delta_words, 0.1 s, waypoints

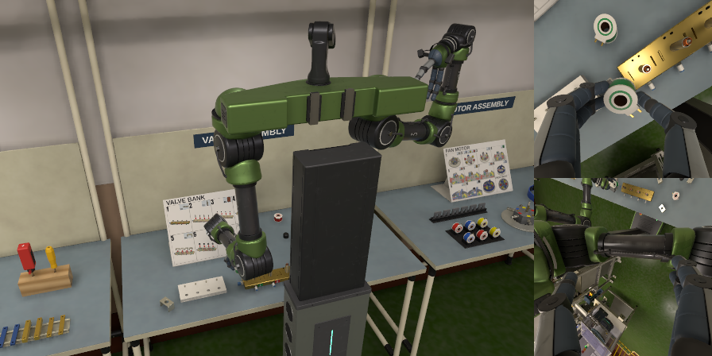R 527 446 1444, -42 85 -32, 63 53 57, 126, tips 0 -75 146, 12 74 147, -12 74 147. L -115 1184 1408, 8 98 21, 93 1 -38, 35, tips 0 25 145, 12 -27 146, -12 -27 147. Base. Camera 2111, 0 48 88, 100 0 0

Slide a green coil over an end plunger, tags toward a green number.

R left 1 L right 34 down 4 near 2 tipaway 1 cw 8 tipright 1 close 14t500484494i500514496m500515496 B500500500
